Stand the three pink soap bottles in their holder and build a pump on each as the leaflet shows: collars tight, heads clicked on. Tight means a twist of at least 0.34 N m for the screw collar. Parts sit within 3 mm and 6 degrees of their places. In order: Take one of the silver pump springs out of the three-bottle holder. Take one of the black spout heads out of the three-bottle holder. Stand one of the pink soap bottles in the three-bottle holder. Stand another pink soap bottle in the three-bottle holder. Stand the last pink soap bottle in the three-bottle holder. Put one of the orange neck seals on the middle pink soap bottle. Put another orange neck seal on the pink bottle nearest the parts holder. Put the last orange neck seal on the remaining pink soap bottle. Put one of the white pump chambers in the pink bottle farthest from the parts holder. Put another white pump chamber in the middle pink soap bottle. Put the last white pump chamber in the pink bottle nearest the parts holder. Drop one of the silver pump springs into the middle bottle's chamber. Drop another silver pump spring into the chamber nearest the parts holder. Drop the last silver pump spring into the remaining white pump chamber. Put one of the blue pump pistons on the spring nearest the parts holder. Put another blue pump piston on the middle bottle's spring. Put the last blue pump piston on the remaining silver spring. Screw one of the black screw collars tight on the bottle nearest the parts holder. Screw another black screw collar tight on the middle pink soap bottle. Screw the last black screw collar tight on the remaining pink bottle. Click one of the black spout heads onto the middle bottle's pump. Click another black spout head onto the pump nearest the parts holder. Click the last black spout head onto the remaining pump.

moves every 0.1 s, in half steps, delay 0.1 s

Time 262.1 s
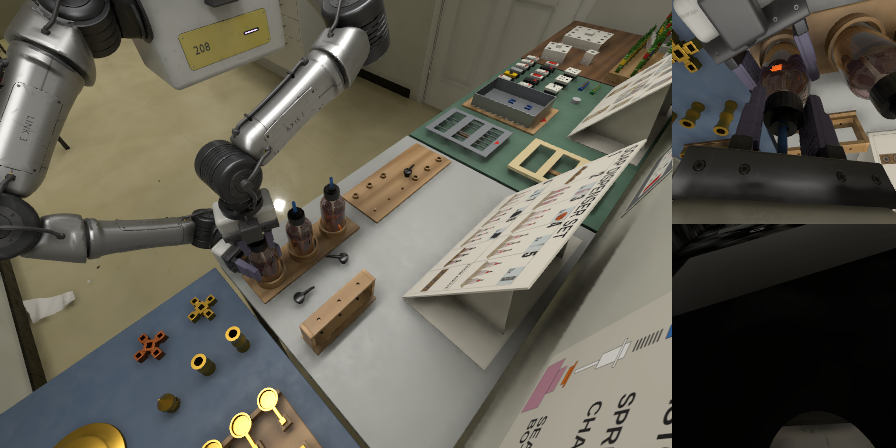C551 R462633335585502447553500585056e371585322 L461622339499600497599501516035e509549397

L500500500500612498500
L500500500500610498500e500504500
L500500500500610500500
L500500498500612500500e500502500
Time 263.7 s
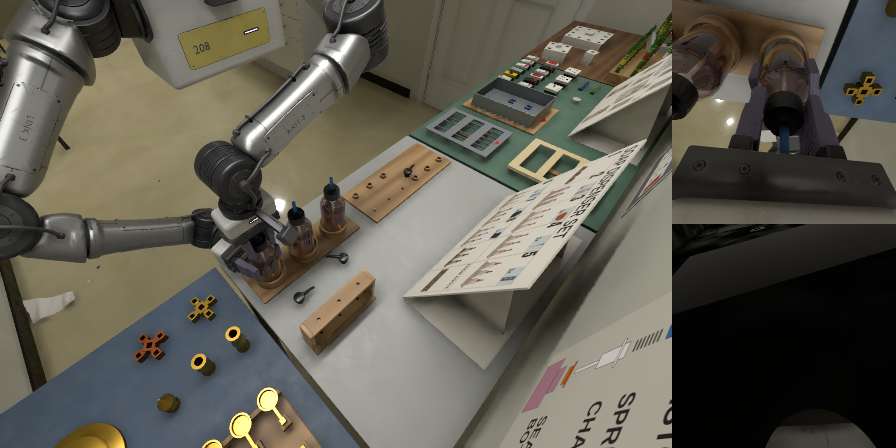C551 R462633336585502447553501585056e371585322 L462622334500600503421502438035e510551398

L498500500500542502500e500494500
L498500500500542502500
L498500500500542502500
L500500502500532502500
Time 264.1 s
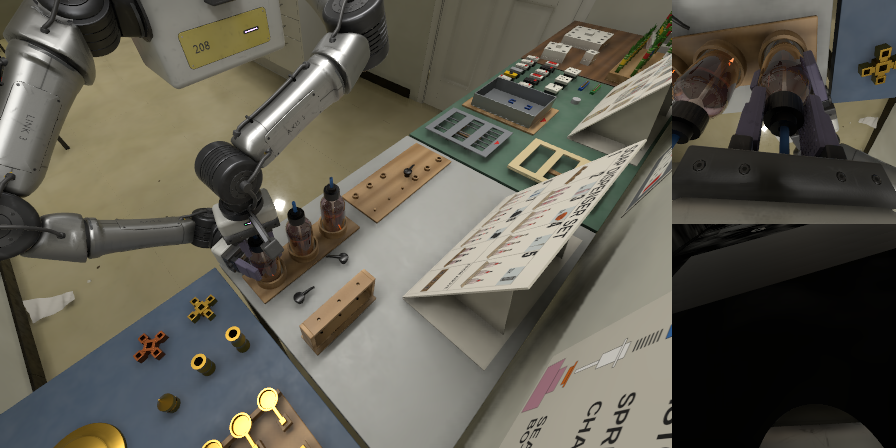C551 R462633335584502446554500584056e372585322 L461622334501600503405502468035e509551397

R500500500500500500500 L500500500500486500500
hold
hold
hold
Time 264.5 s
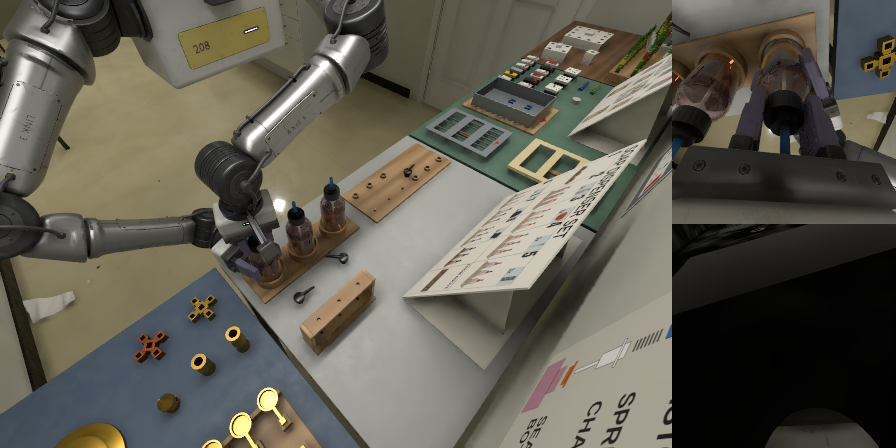C551 R462633336584502446554500584056e372585322 L461622334500600503407502463035e509551398

hold
L502500500500510500500
L502500500500520500500
L502500500500518498500
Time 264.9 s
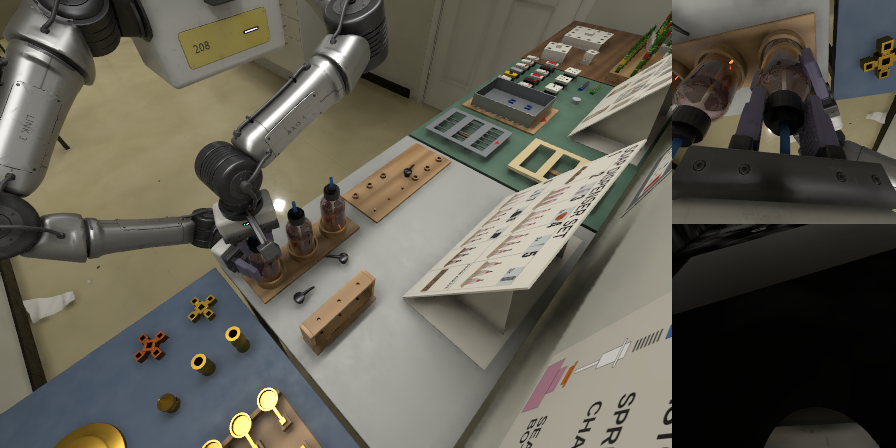C551 R462633335583502445555500583056e372585322 L461622334500600503405501469035e510552398

hold
hold
L502500500500510498500
L502500500500516498500
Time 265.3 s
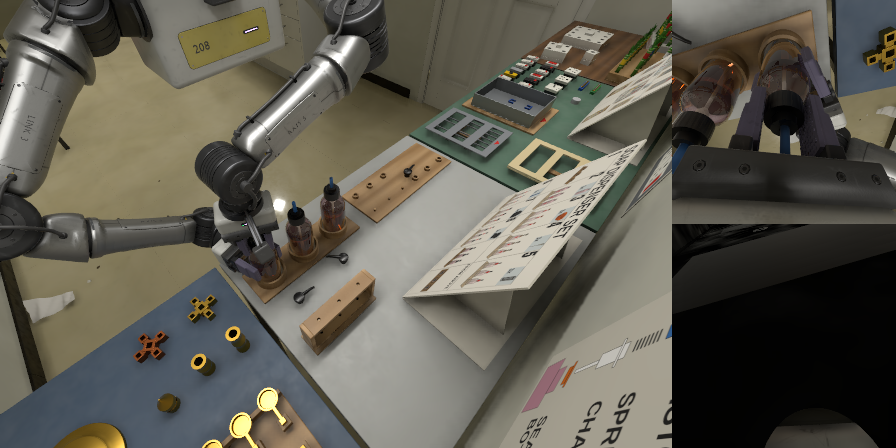C551 R462633335583502445555500583056e372585322 L461622334501600503404501472035e510552398

hold
L500500500500506500500
R500500500500496500500
hold
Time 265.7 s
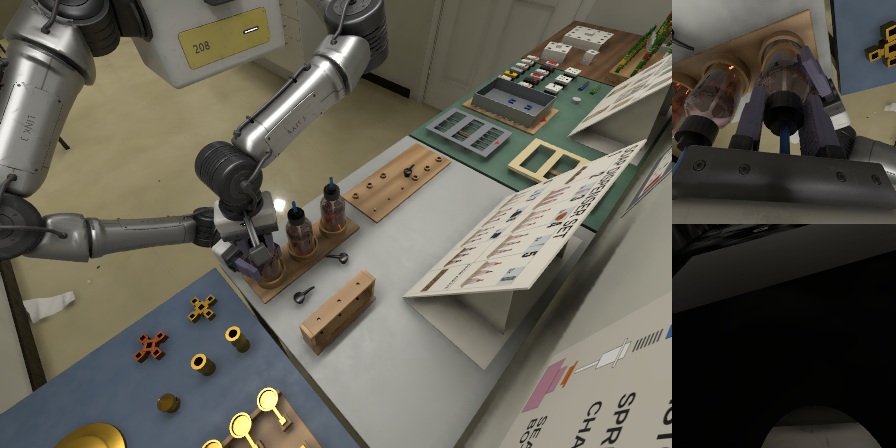C551 R462634335583502445555500583056e372585322 L461622334501600503403502477035e510552398

hold
L500500502500502500500
L500500502500498500514
L500500500500498500510
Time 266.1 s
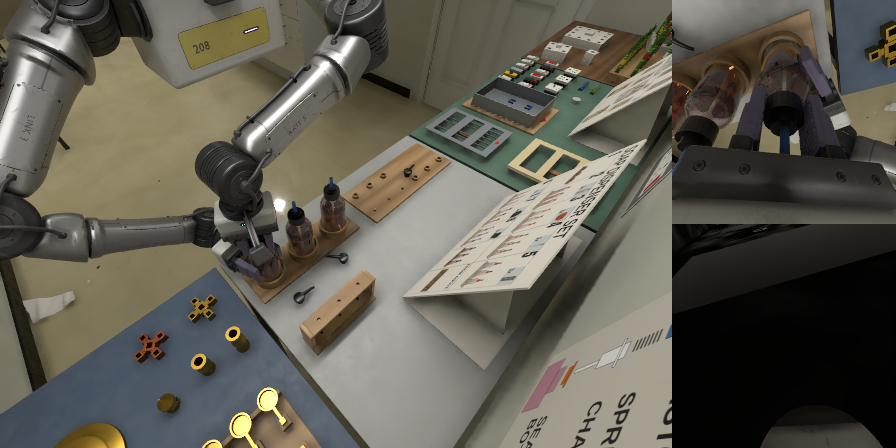C551 R462633335584502446554501584056e372585322 L461622334501600503403502476035e510552398

hold
hold
hold
hold
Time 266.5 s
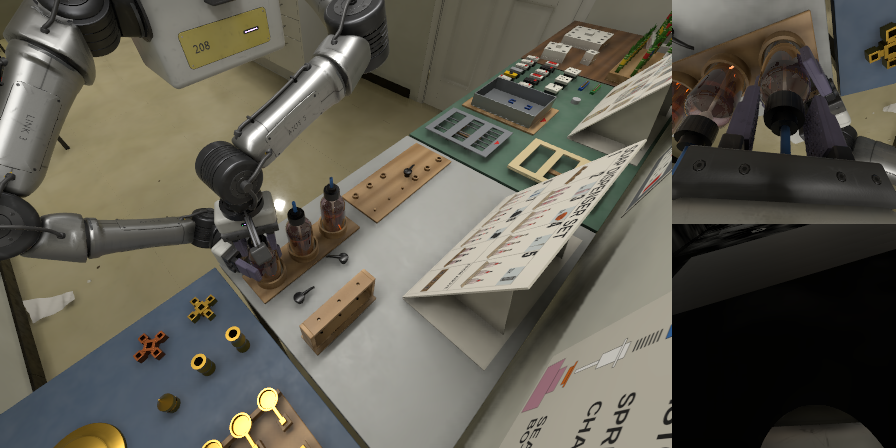C551 R462634335584502446554500584056e372585322 L461622334501600503403502476045e510552398

hold
hold
R500500502500500500518
hold
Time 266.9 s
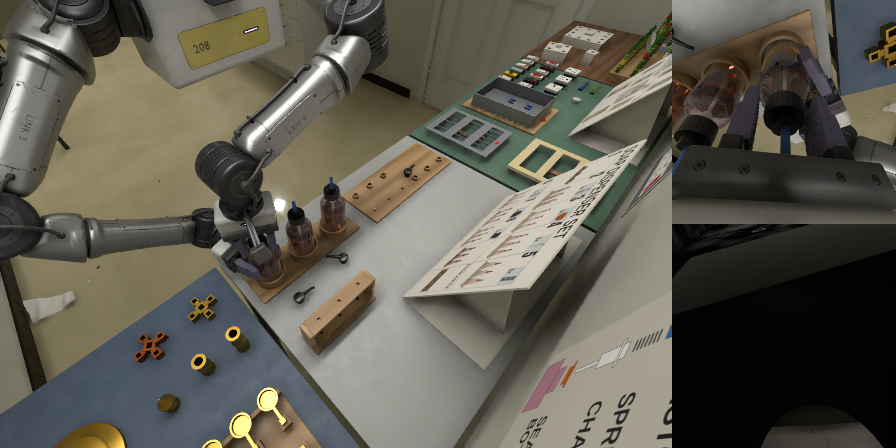C551 R462634335584502446554500584056e372585322 L461622334501600503403502476045e510552398

hold
R500500500
hold
hold
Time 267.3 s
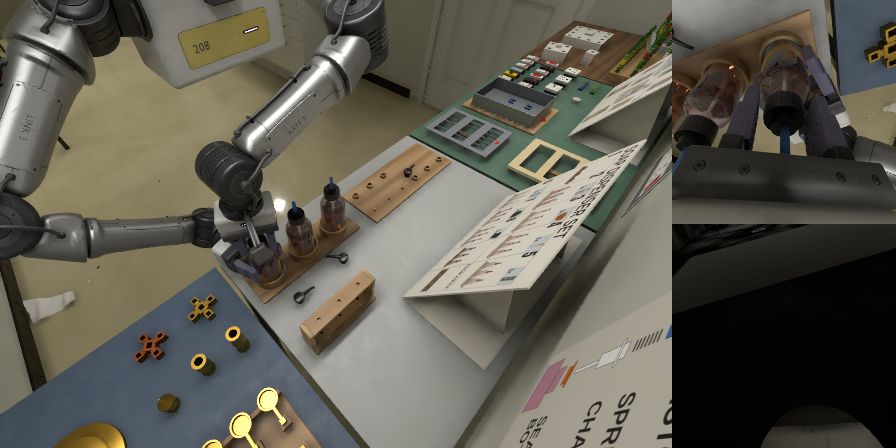C551 R462634336584502446554500584072e372585322 L461622334501600503403502476045e510552398

hold
hold
R478500514 L500474500e502480498
R454500528 L502446502e506458498
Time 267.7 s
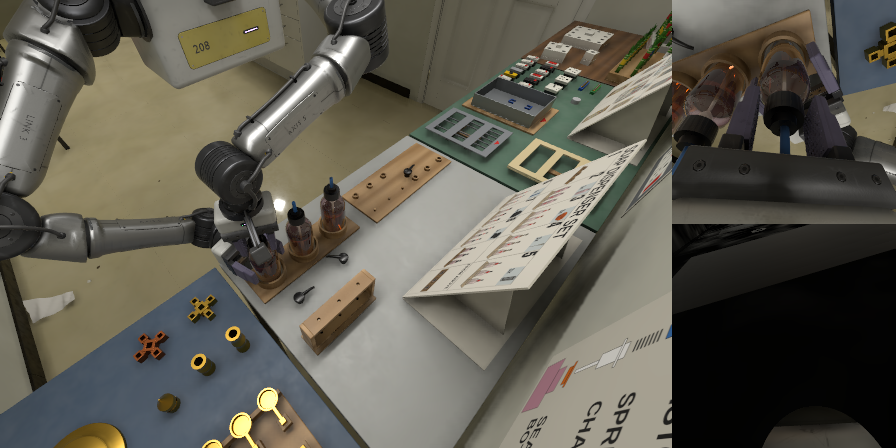C551 R461633337584502446554500584074e371585322 L461620334501600503403502476045e510550398

R436500540 L504422502502498500500
R428496544 L510414502504492502495
R424480538 L524414506506480504500
R424456526 L538428508506468506500
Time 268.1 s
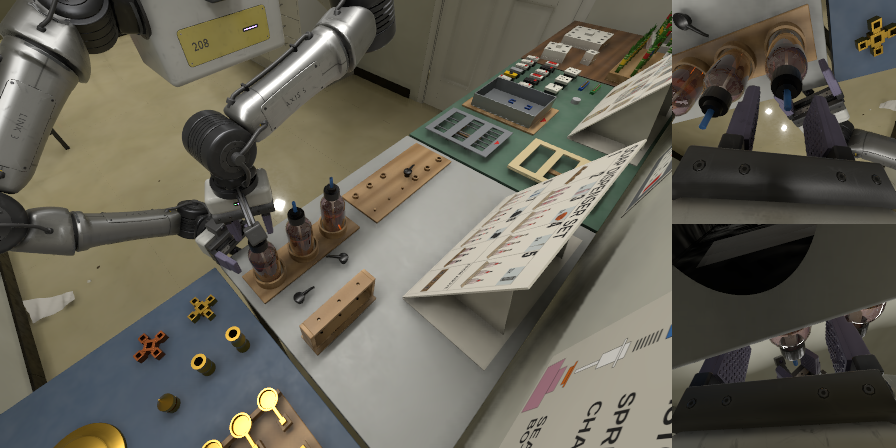C551 R446632345584503446554500584074e360583325 L464603335499600505405501469045e514540399

R430432506 L552478510508464506505
R434418492 L560532512510464508500
R426426484 L566568514510464508500e542536522
R416446481e410418527 L568580514508462508500
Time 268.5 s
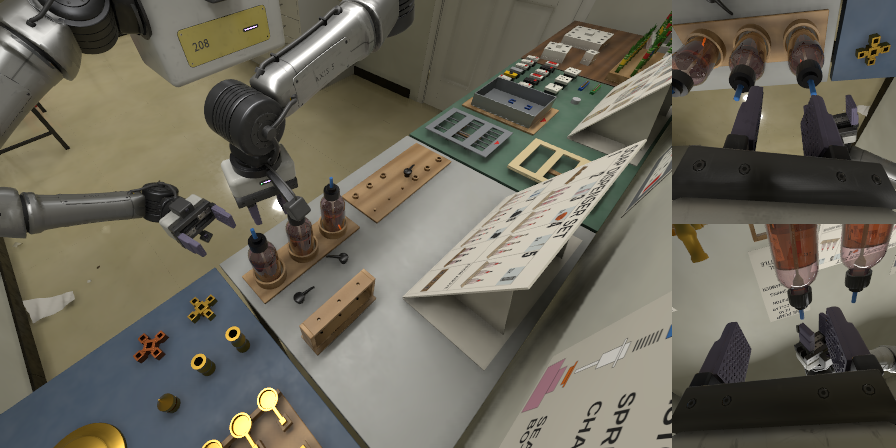C551 R433618345584503446554500584074e342569328 L474604337493599509415499448040e523543404

R424470484e430434530 L570584514508462506500
R442488486e452456528 L570584514508464506500
R468500492 L572588514508464506500
L572586514508464508500
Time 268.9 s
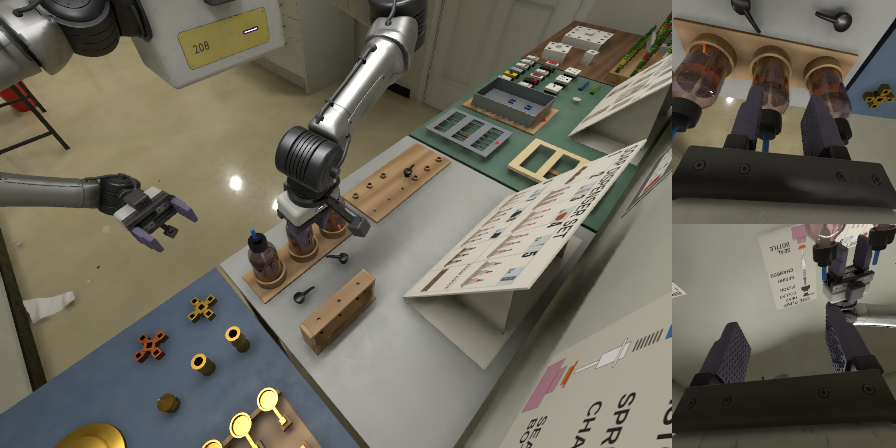C551 R418613342584503446554500584074e330558333 L490622340485598512432499426040e530554409

L570586514508464508500
L564584512508466506500
L538572510506472504500
L510556506504478504500e494532506
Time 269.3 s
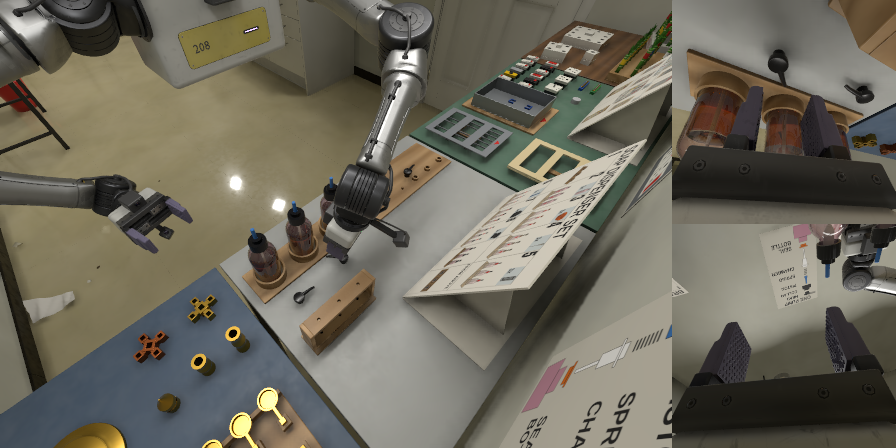C551 R418613342584502446554500584074e330558333 L505642344476596513456501410040e533566414

L498530502502488502500
L498510500
hold
L500500500
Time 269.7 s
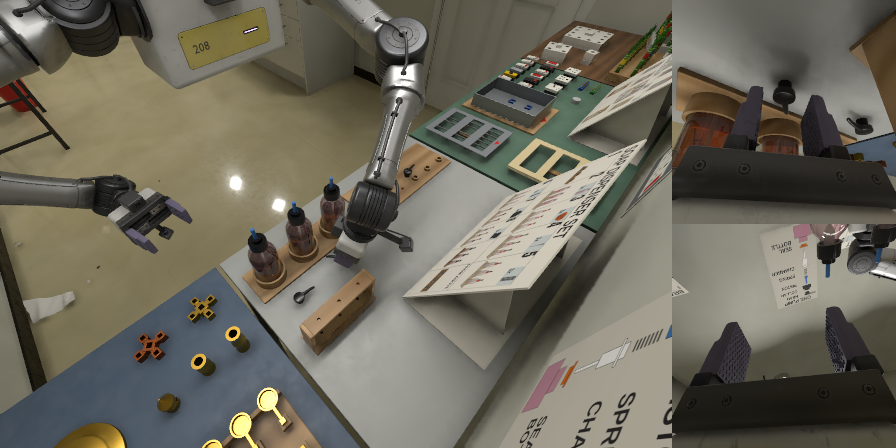C551 R418613342584502446554500584074e330558333 L504646344474596513460501408040e532568414

L500502500
L496514502
L492526502498502500500
L492528504
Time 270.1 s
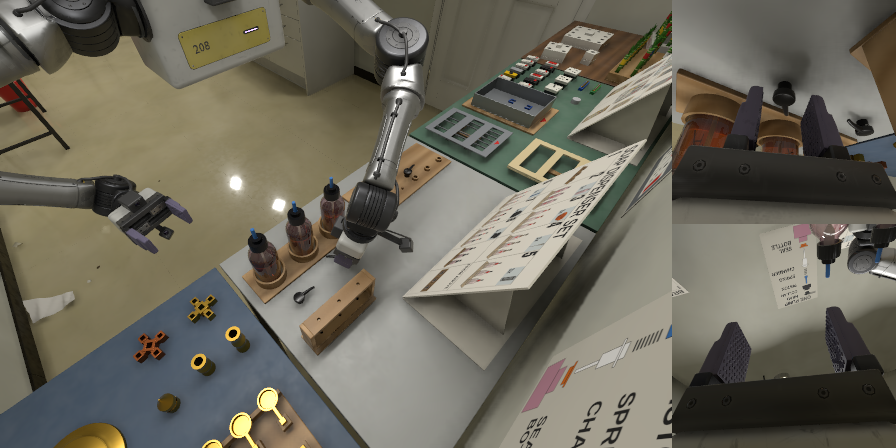C551 R418613342584502446554500584074e330558333 L504648345474596513460501408040e531570414

L494522504500502500500
L498512502
hold
hold
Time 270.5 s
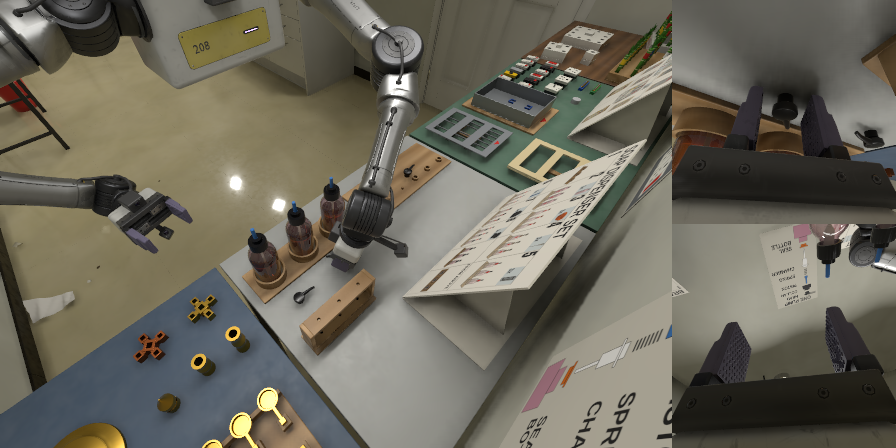C551 R418613342584502446554500584074e330558333 L503652345474596513459501409040e530572414

L500500500500500500460
hold
hold
hold
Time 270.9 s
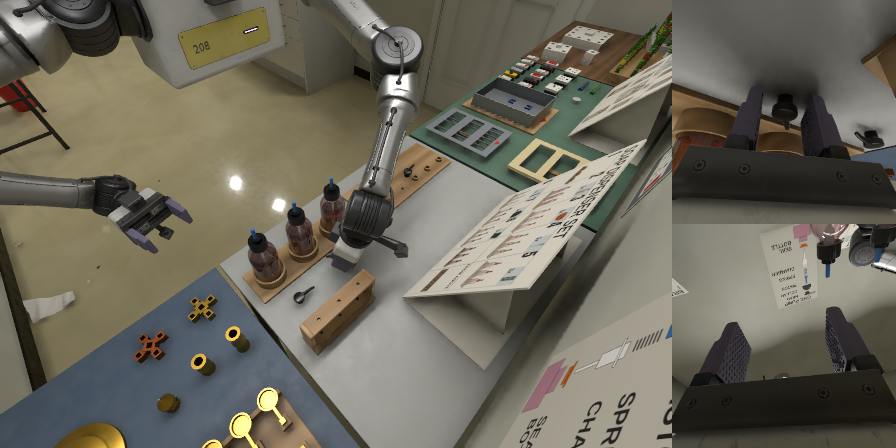C551 R418613342584502446554500584074e330558333 L503652345474596513459501409039e530572414

hold
hold
hold
hold
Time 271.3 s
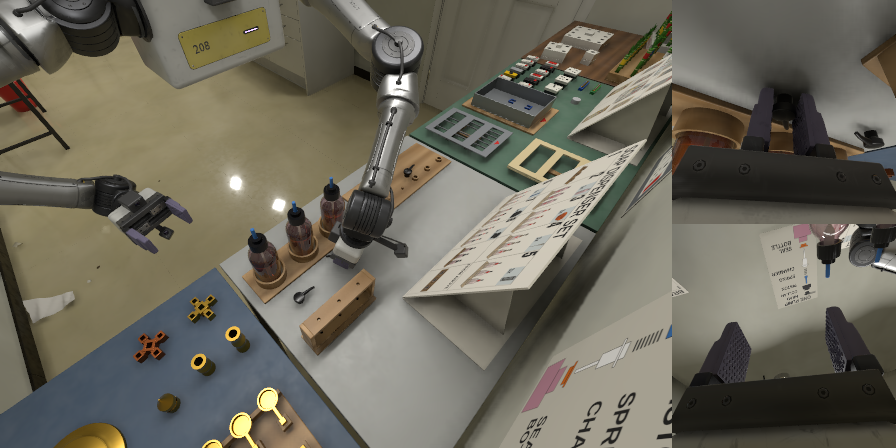C551 R418613342584502446554500584074e330558333 L503652345474596513459501409022e530572414

hold
hold
L500476500
L500450500
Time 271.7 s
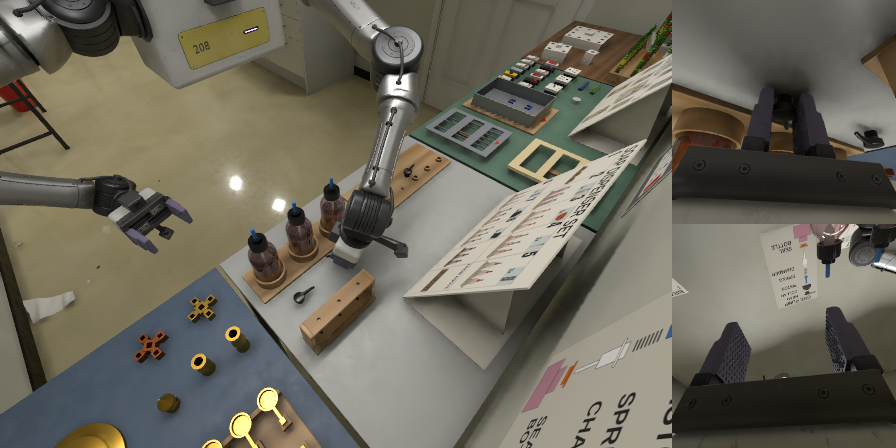C551 R418613342584502446554500584074e330558333 L503651345474596513459501409022e531571414

L498426500500506498500e522450500
L492414502500512500500e522442500
L482404504500520500500e516438494
L476402506502526500500e510442496
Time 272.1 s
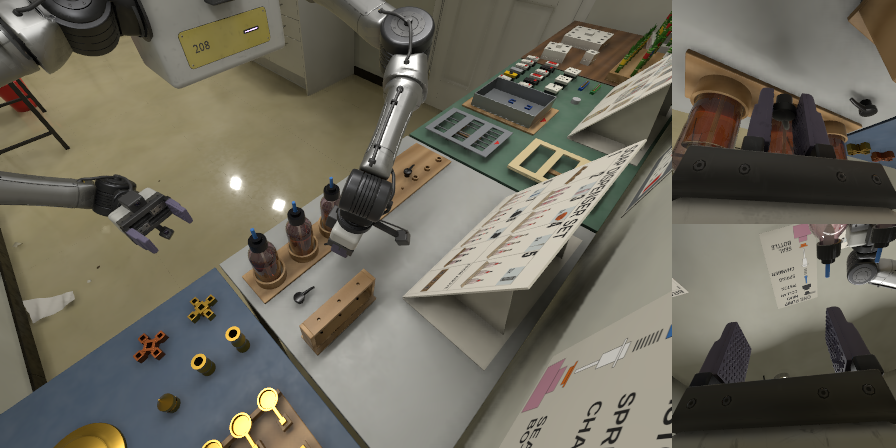C551 R418613342584502446554500584074e331558333 L502635345475596513454501411022e535559414

L474398506502528500500e504440492
L474398506502530502500e502438494
L476398508500530502500
L474398508500530500500
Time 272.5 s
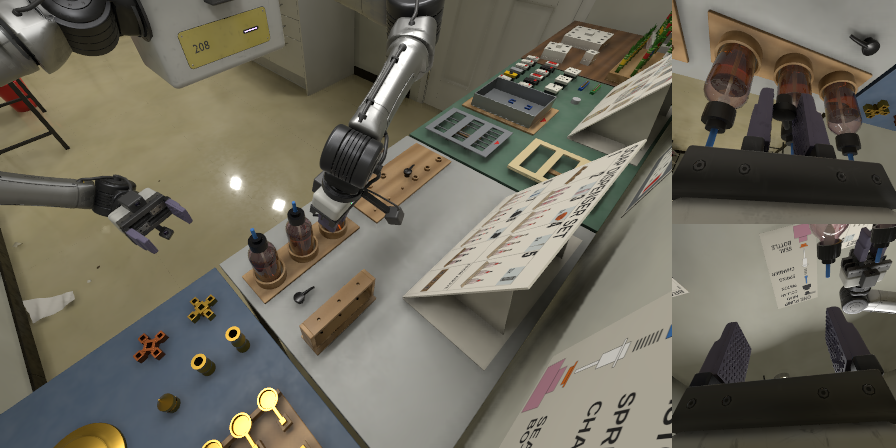C551 R418613342584502446554500584074e331558333 L496613346479596519436501423022e536547413

L472404510502530500500
L462420512502532500500
L444464516500532500500e480474486
L430510520500530500500e472498478
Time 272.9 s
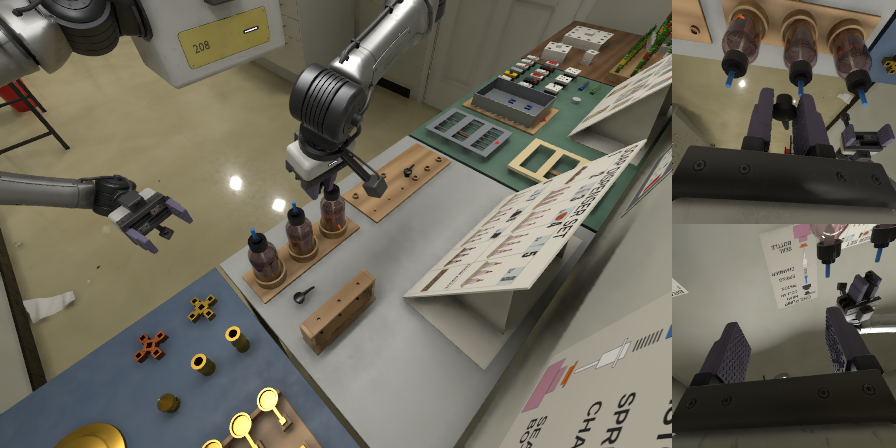C551 R418613342584502446554500584074e330558333 L488595348484596523420501440022e534538411

L446536516502522500500e478516484
L474540508500514502500e488522490
L494530502500508502500
L500516500
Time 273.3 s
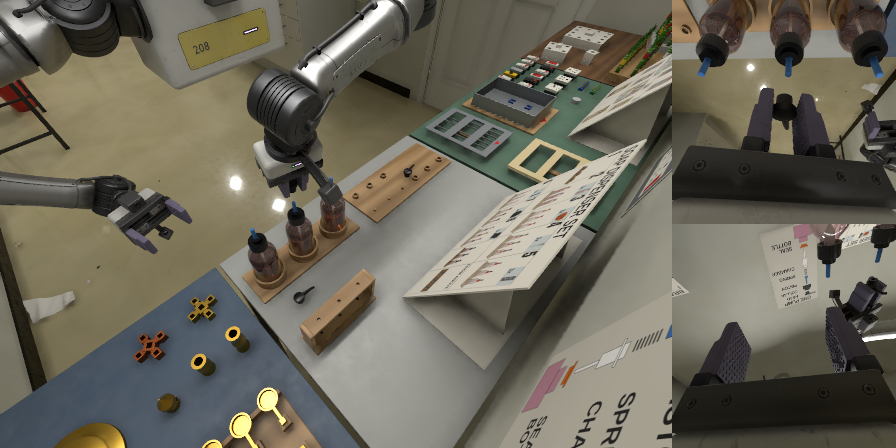C551 R418613342584502446554500584074e330558333 L479602351487596526412501453022e530541408

L500512498
L498512498
L500510500
L500510500
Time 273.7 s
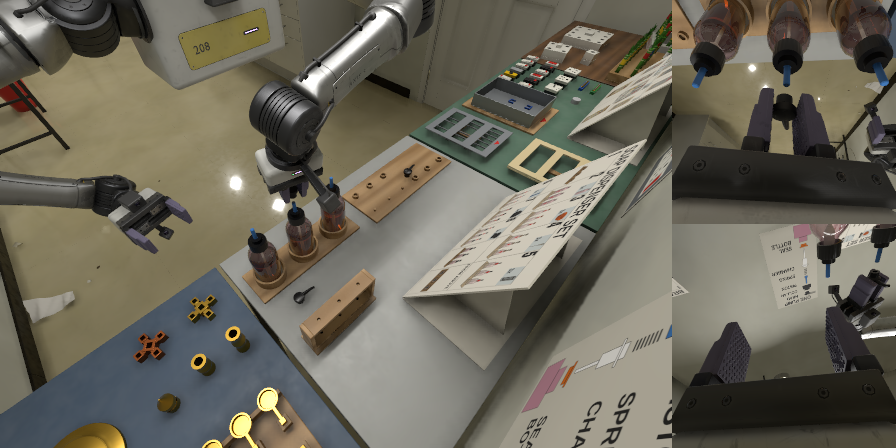C551 R418613342584502446554500584074e330558333 L478604351487596526412501453022e530543408

hold
hold
L500500500
hold
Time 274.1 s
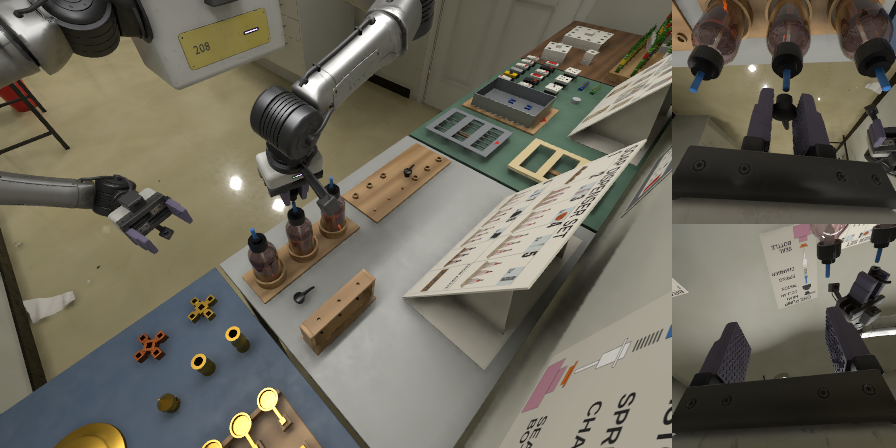C551 R418613342584502446554500584074e330558333 L478605351487596526412501453022e530544408

hold
L500504500504502502500
L500508498506504504500
L498510498
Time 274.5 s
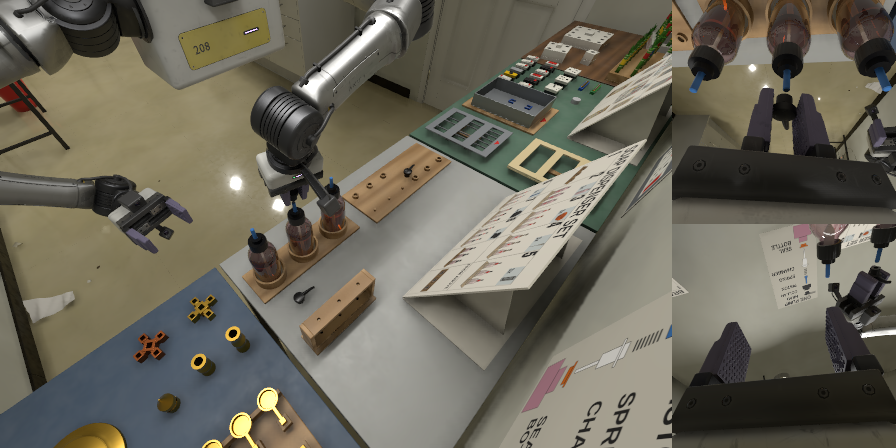C551 R418613342584502446554500584074e330558333 L478606351486595528411501454022e529545408

L500510500502502500500
L502510500
L500512500
L500512500
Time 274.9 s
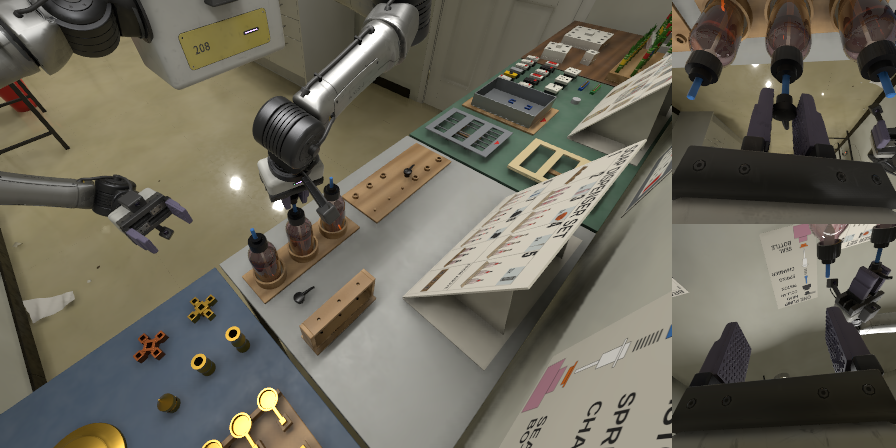C551 R418613342584502446554500584074e330558333 L478608351486595529411501455022e529546407

L500512500
L500514500
L500518502
L500520504
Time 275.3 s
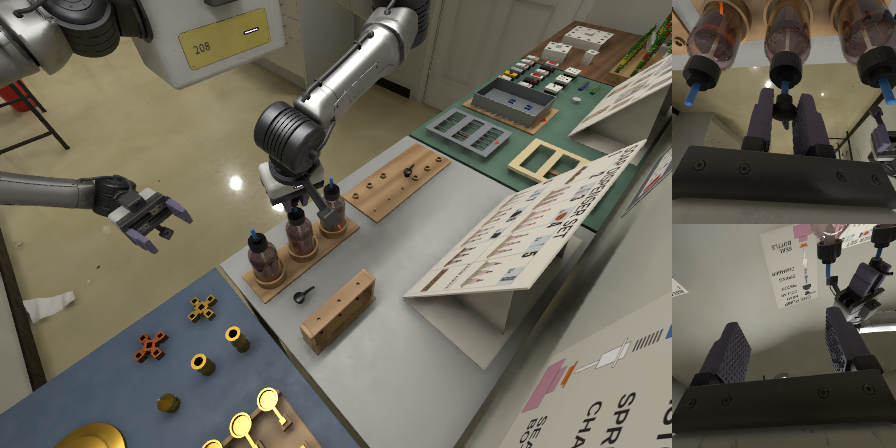C551 R418613342584502446554500584074e330558333 L478609350486595529411501455022e528548407

L498520504
L500500502
hold
hold
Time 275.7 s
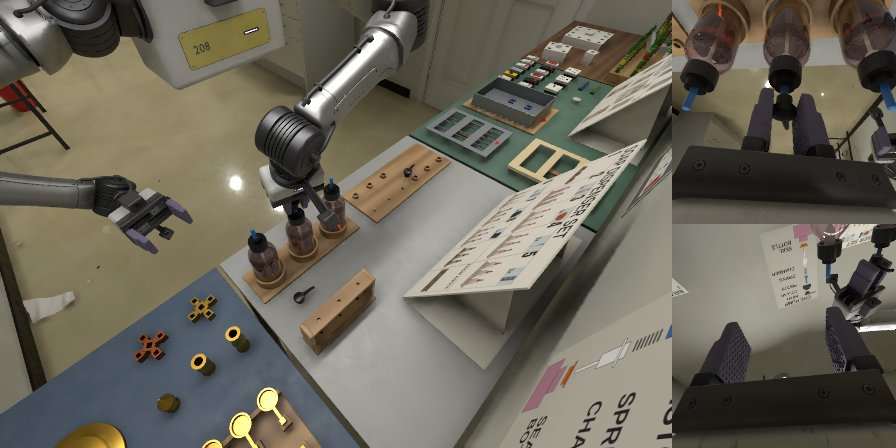C551 R418613342584502446554500584074e330558333 L478610350486595529411501455022e528548407

hold
hold
hold
hold
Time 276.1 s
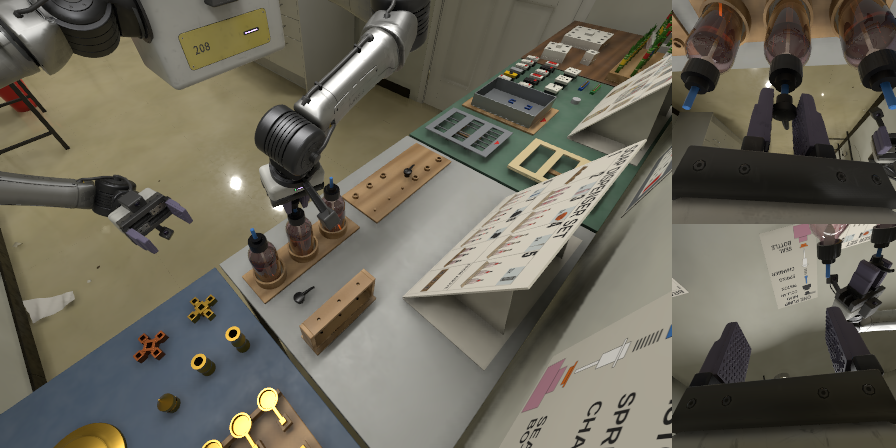C551 R418613342584502446554500584074e330558333 L478610350486595529411501455022e528548407

L500500500502500502500
L500500500504500504500
L500500500504500504500
L500498500504500504500
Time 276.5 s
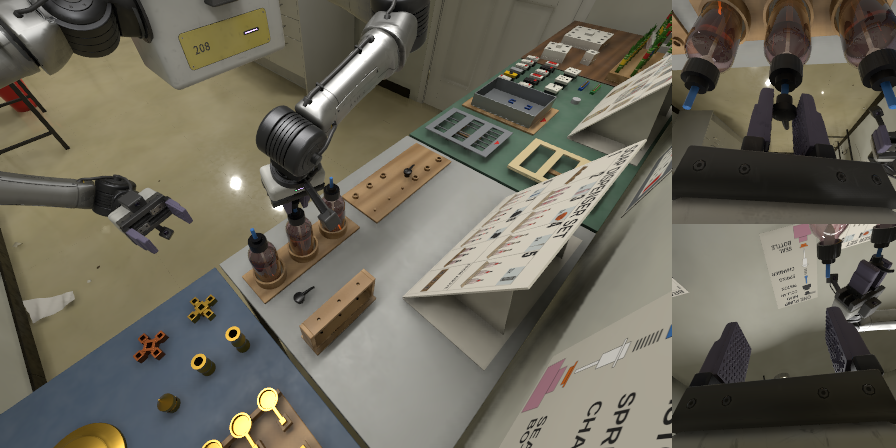C551 R418613342584502446554500584074e330558333 L478610350485594531411500455022e528549407

L500500500
L500502500
hold
hold
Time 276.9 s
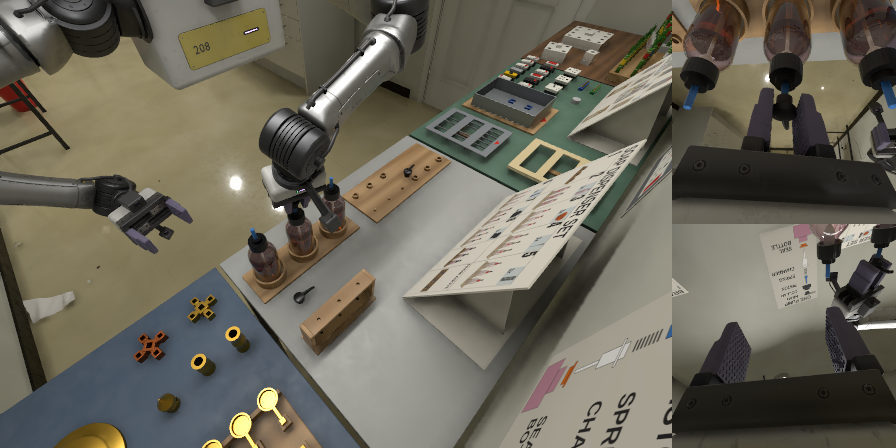C551 R418613342584502446554500584074e330558333 L479610350483593532411499455022e528549407

L500502500500500500515
L500502500500500500510
hold
hold
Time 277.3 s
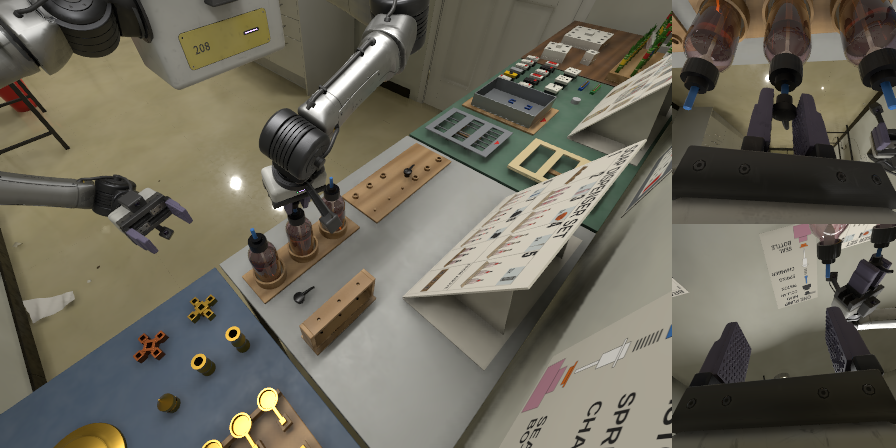C551 R418613342584502446554500584074e330558333 L479610350483593532411499455022e528549407

hold
hold
hold
hold
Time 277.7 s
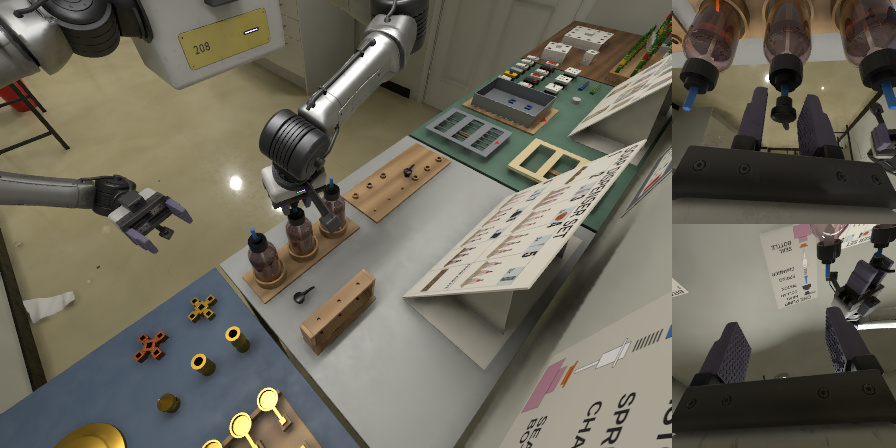C551 R418613342584502446554500584074e330558333 L478610350483593532411499455032e528549407

hold
L500476500
L502450502
L514432510500492498500
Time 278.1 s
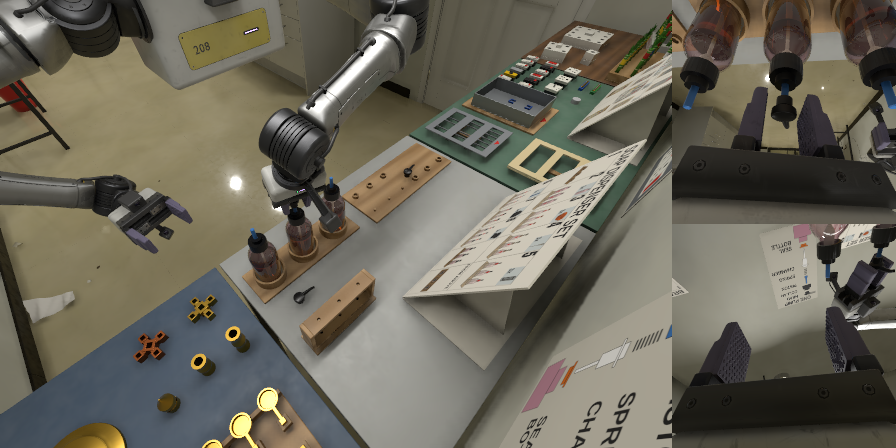C551 R418613342584502446554500584074e330558333 L478607351483593532411499455032e529547407

L526430522500482496507e536452526
L544448540500470494500e556452546
L560474554500458492500
L566510562500452490500
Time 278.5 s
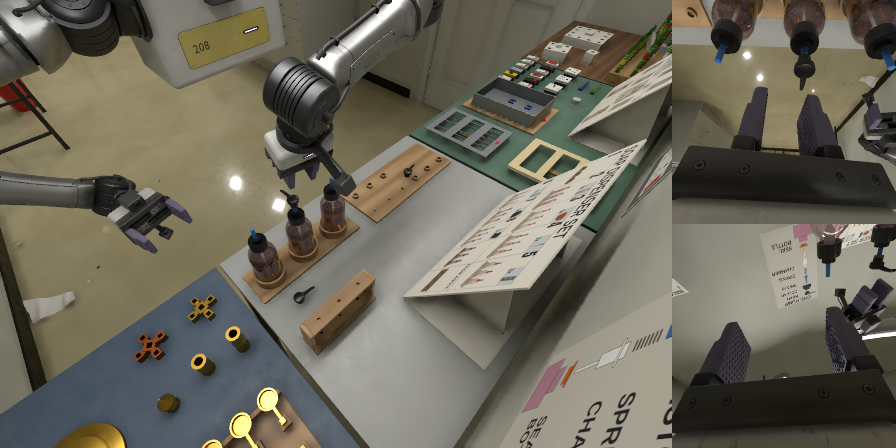C551 R418613342584502446554500584074e330559333 L488595358481594528422503437038e540538416

L566534564498452490500
L568552562498454490500e564508576
L568554562500454490500e556508574
L568554562500452490500e550508574
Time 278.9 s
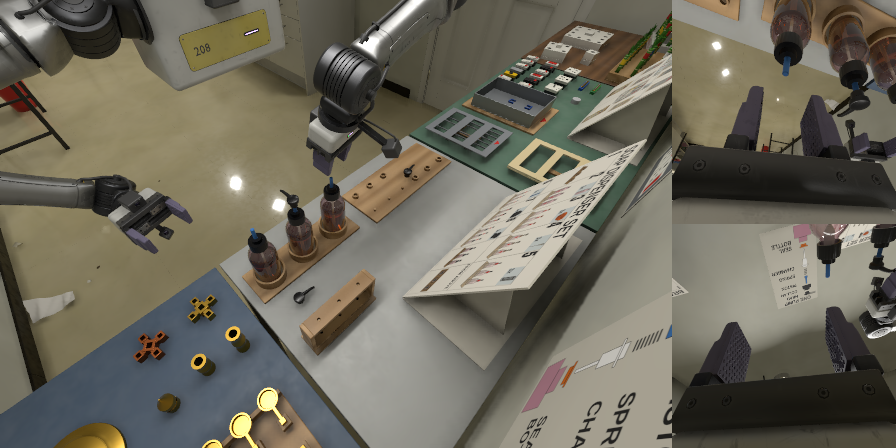C551 R418613342584502446554500584074e330558333 L501602370480596520445506417039e553539432

L570554562498452490500
L570552560498454488500
L570552560498454488500
L570552560498452490500
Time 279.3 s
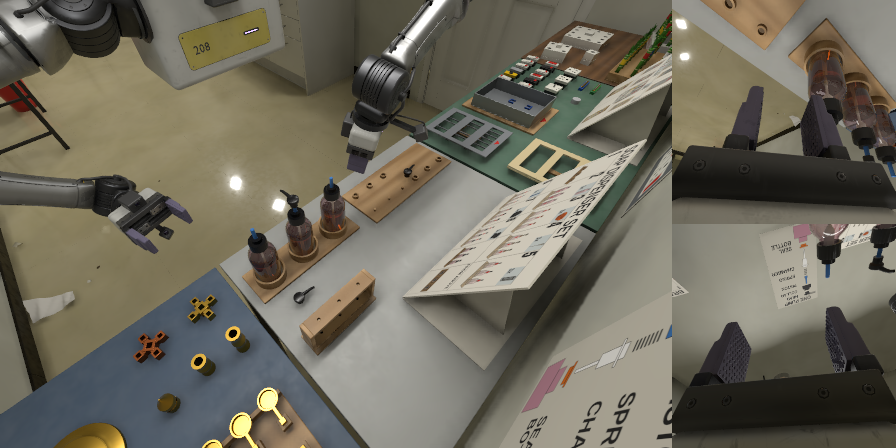C551 R418613342584502446554500584074e330558333 L516613384482598512478508403039e562542449

L570552562500452490500e527516580
L570552562500454490500e522512574
L568552562498454490500e518512574
L568552562498454490500
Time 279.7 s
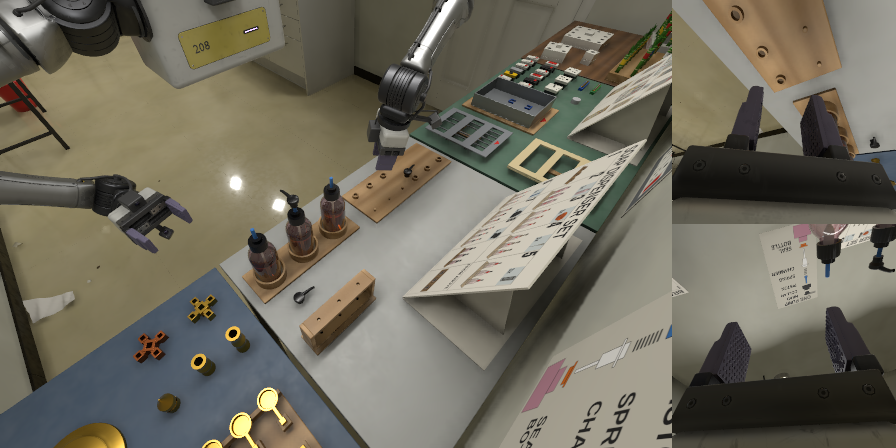C551 R418613342584502446554500584074e330558333 L533626400487599505518507402039e567546466

L568550562498454488500
L568552560498452488500
L562554556498454490500
L540554538500464492500
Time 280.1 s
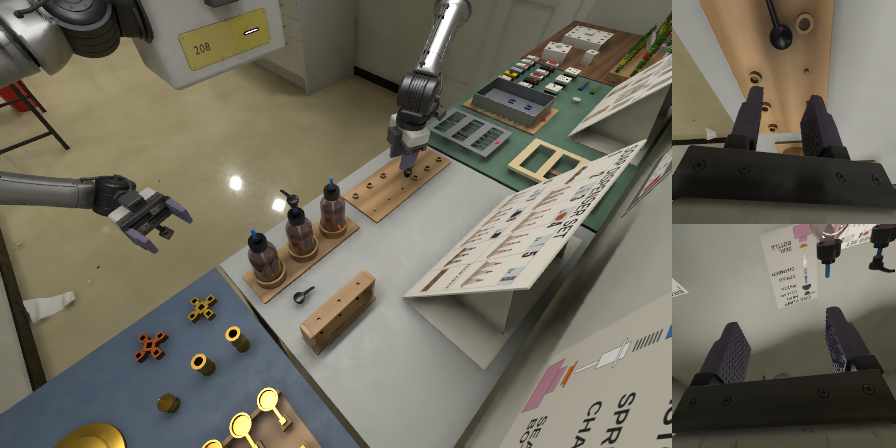C551 R418613342584502446554500584074e330558333 L547637414494600500551503414039e569551481

L516546516500474494500
L504526502500486496500
hold
L500500500
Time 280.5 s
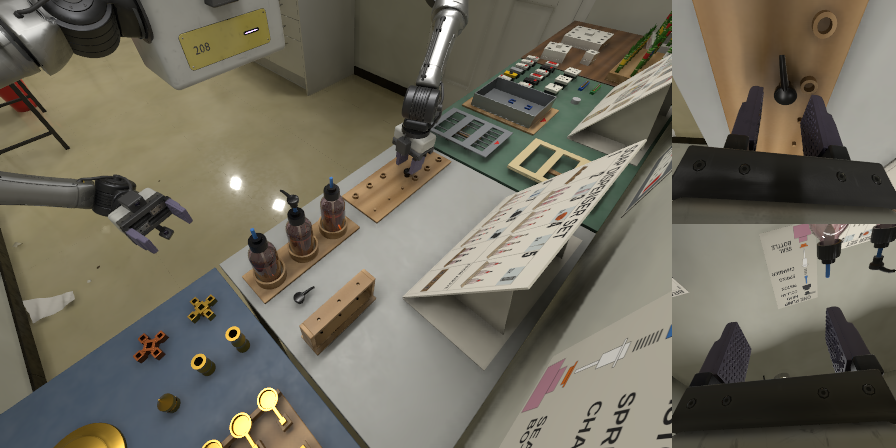C551 R418613342584502446554500584074e330558333 L549643416496600500561502421039e569554482

hold
hold
L500506500498500500500
L500510500
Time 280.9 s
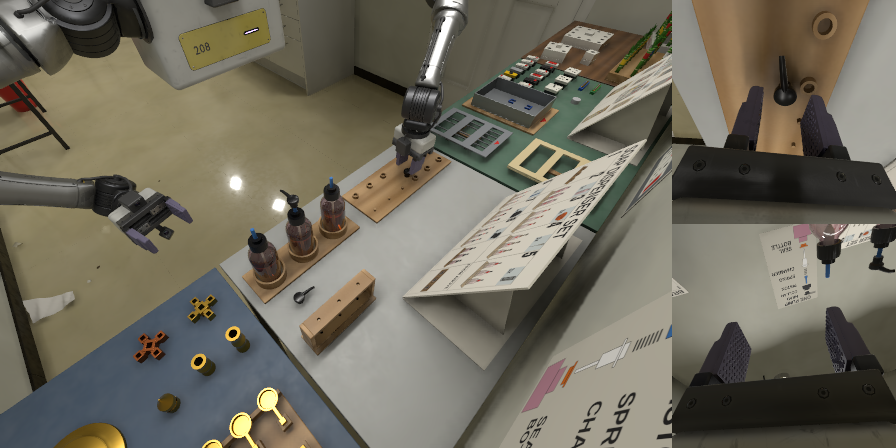C551 R418613342584502446554500584074e330558333 L549644416497600499561501421039e568555482

L500512500e500500496
L500510500
L502510500
L500510500
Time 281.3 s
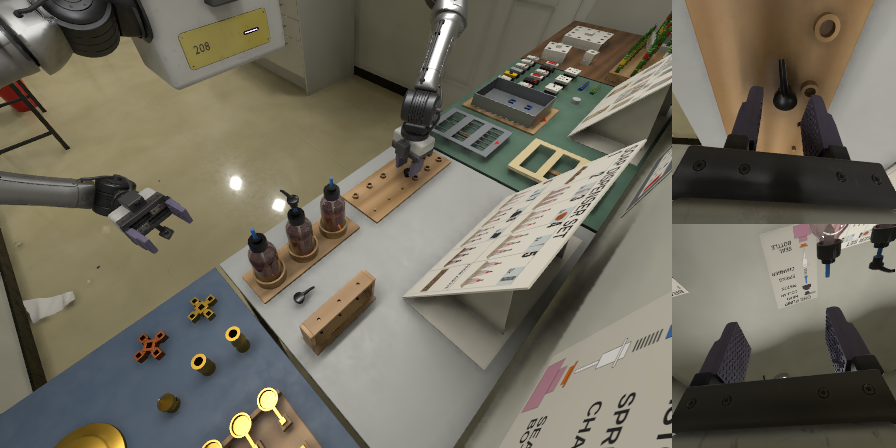C551 R418613342584502446554500584074e330558333 L549646416497600499561501421039e568555481

L500510500
L500510498
L500510500
L500510500
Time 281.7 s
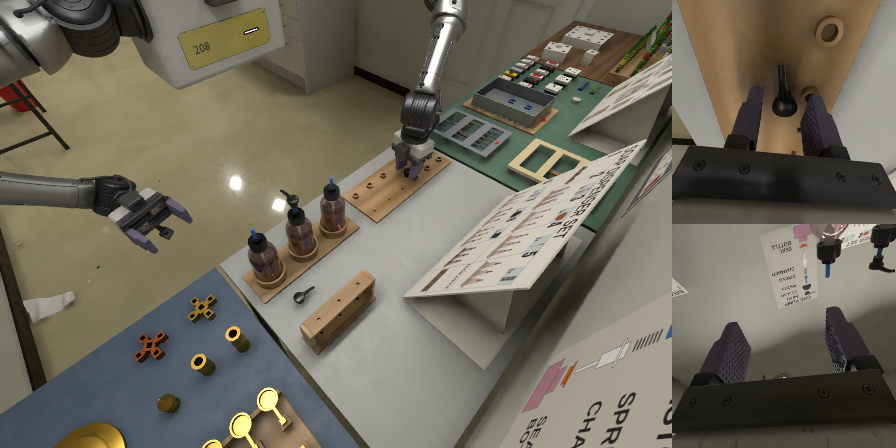C551 R418613342584502446554500584074e330558333 L549648416497600499561501421039e568556480

hold
hold
hold
L500500500500500500461
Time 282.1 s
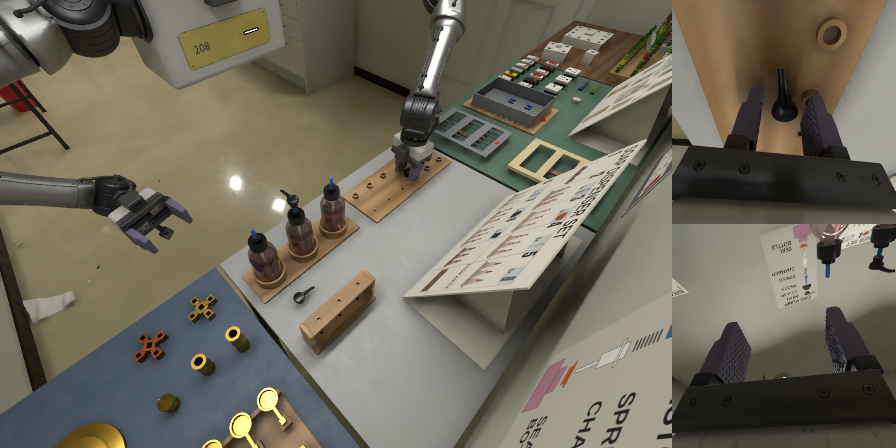C551 R418613342584502446554500584074e330558333 L549649416497600499561501421039e568557480

hold
hold
hold
hold
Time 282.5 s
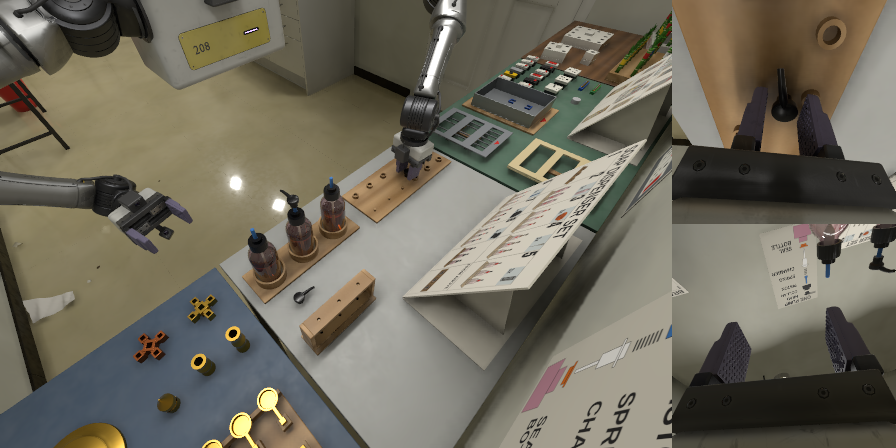C551 R418613342584502446554500584074e330558333 L549649416497600499561501421024e568557480

hold
hold
hold
L500474500
